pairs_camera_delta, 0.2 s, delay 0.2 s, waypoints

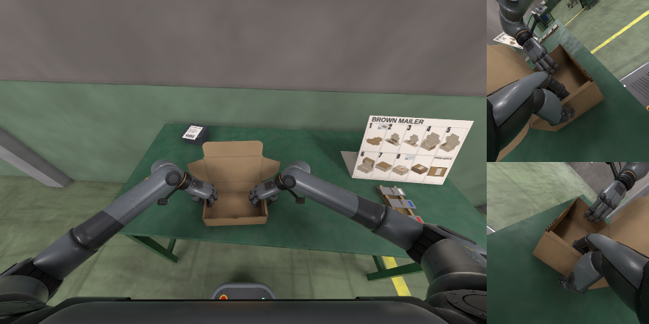R 86 178 694, 0 66 75, -100 3 -2, 40, tips 17 23 123, 26 79 125, 6 79 124, -15 79 121. L -150 169 661, 0 66 75, -100 1 -1, 3, tips 17 -37 123, 24 -57 124, 6 -57 124, -14 -58 120. Base. Head 0 49. Camera 667, 0 -66 -75

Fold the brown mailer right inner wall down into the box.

R: position x=-2 y=-8 z=-9 rotation rx=-0.2 ry=-0.7 rz=+0.6 grip=+14 thumb thumb_x=+0 thumb_y=-10 thumb_z=+0 index index_x=+0 index_y=+4 index_z=+0 middle middle_x=+0 middle_y=+3 middle_z=+0 ring ring_x=+0 ring_y=+3 ring_z=+0 | L: position x=-1 y=+7 z=+4 rotation rx=-0.4 ry=+0.2 rz=+0.4 grip=-3 thumb thumb_x=+4 thumb_y=-26 thumb_z=-11 index index_x=-1 index_y=+17 index_z=-7 middle middle_x=+0 middle_y=+8 middle_z=-4 ring ring_x=-1 ring_y=+2 ring_z=+0 | base forward=+0 left=+0 turn_left=+0.0 | head pan=-0.2 tilt=+0.1
